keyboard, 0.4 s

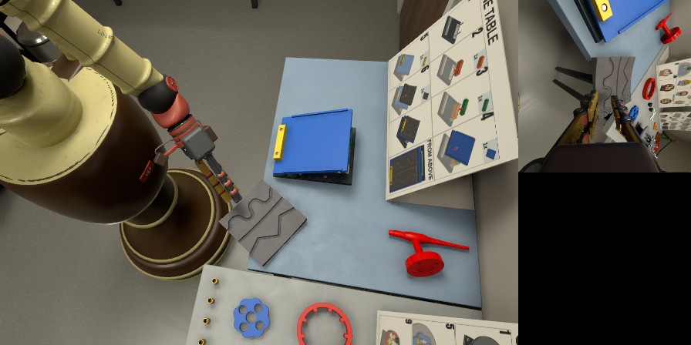R -162 738 282, 42 73 -54, 55 -68 -49, 26. Camera 793, -12 91 41, 99 13 0

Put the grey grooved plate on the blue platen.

> a11 f15 w8 k9 q1 l14
